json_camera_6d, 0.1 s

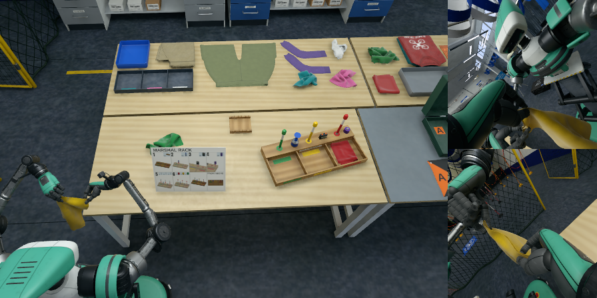R -676 258 1522, -51 86 -9, -75 -39 53, 0, tips 15 42 123, 17 54 124, 7 45 63, -10 43 56, -22 42 51. L -756 235 1438, 38 68 63, -50 -42 76, 0, tips 16 -38 124, 17 -50 125, 7 -45 63, -10 -43 56, -22 -42 51. Base. Camera 1725, 0 -53 -84
{"right": {"position": [-0.676, 0.258, 1.522], "rotation": [-0.417, -0.337, -0.844, -0.754, -0.390, 0.528], "gripper": 0.000, "thumb": [0.015, 0.042, 0.123], "index": [0.017, 0.054, 0.124], "middle": [0.007, 0.045, 0.063], "ring": [-0.010, 0.043, 0.056], "little": [-0.022, 0.042, 0.051]}, "left": {"position": [-0.756, 0.235, 1.438], "rotation": [-0.776, 0.604, -0.179, -0.500, -0.416, 0.760], "gripper": 0.000, "thumb": [0.016, -0.038, 0.124], "index": [0.017, -0.050, 0.125], "middle": [0.007, -0.045, 0.063], "ring": [-0.010, -0.043, 0.056], "little": [-0.022, -0.042, 0.051]}, "base": [0.000, 0.000, 0.000]}

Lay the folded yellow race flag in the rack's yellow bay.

{"right": {"position": [-0.668, 0.251, 1.515], "rotation": [-0.433, -0.291, -0.853, -0.692, -0.499, 0.521], "gripper": 0.000, "thumb": [0.020, 0.074, 0.105], "index": [0.023, 0.023, 0.105], "middle": [0.007, 0.045, 0.063], "ring": [-0.011, 0.043, 0.056], "little": [-0.021, 0.041, 0.052]}, "left": {"position": [-0.756, 0.235, 1.438], "rotation": [-0.777, 0.604, -0.179, -0.499, -0.417, 0.759], "gripper": 0.000, "thumb": [0.020, -0.075, 0.104], "index": [0.024, -0.016, 0.103], "middle": [0.007, -0.044, 0.063], "ring": [-0.011, -0.042, 0.056], "little": [-0.021, -0.041, 0.051]}, "base": [0.000, 0.000, 0.000]}
